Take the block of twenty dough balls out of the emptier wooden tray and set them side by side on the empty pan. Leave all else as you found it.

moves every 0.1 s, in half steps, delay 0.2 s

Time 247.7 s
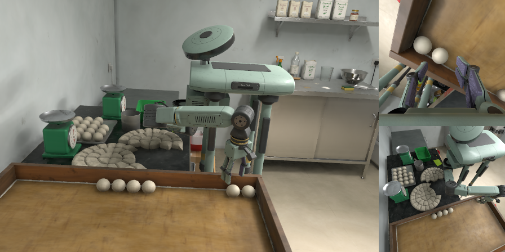C521 R553653520500599513416507446064e474610553

hold
R500500500
R500506500
R499532504
R498560509
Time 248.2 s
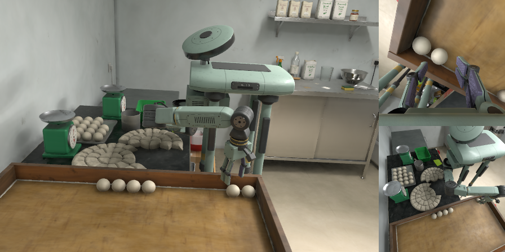C521 R553653520500599512416507446064e474610553

R500566510
R499552504
R487530494
R474512485
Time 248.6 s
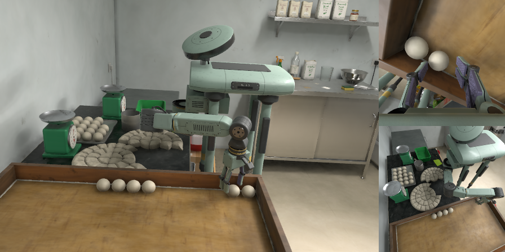C521 R552665522500599512416507446064e471615552

R483514492
R503522505500500500480
R511518509
R505508504
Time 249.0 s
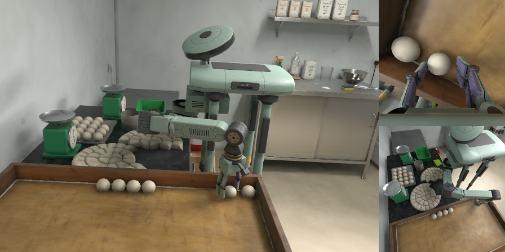C521 R550669521500599512416507446064e469617552

hold
hold
hold
hold
